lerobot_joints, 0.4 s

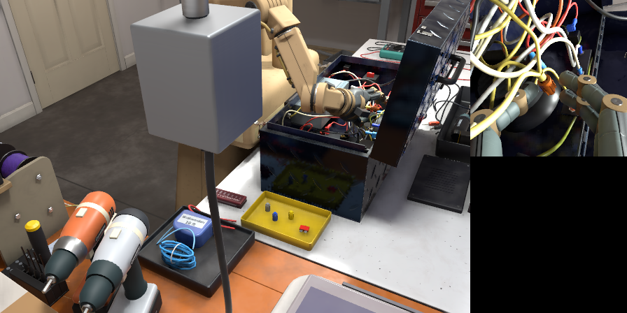R joints -67 67 74 49 84 -153, 17 428 141, -84 34 -43, -33 32 89, 18, tips 0 -17 122, 10 16 123, -10 16 123. Torso joints 445. Camera 991 669 647, -70 -46 -54, -52 85 -5
{"j1.pos": -67.0, "j2.pos": 67.4, "j3.pos": 73.8, "j4.pos": 48.6, "j5.pos": 84.3, "j6.pos": -152.9, "grip.pos": 17, "thumb_x.pos": 0.0, "thumb_y.pos": -16.6, "thumb_z.pos": 121.9, "index_x.pos": 9.7, "index_y.pos": 15.9, "index_z.pos": 123.4, "middle_x.pos": -9.7, "middle_y.pos": 16.0, "middle_z.pos": 123.4, "t1.pos": 444.8}

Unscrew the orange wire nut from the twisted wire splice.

{"j1.pos": -73.1, "j2.pos": 53.1, "j3.pos": 86.3, "j4.pos": 49.4, "j5.pos": 61.6, "j6.pos": -143.0, "grip.pos": 18, "thumb_x.pos": 0.0, "thumb_y.pos": -16.2, "thumb_z.pos": 122.3, "index_x.pos": 9.7, "index_y.pos": 16.0, "index_z.pos": 123.4, "middle_x.pos": -9.7, "middle_y.pos": 16.2, "middle_z.pos": 123.4, "t1.pos": 444.8}
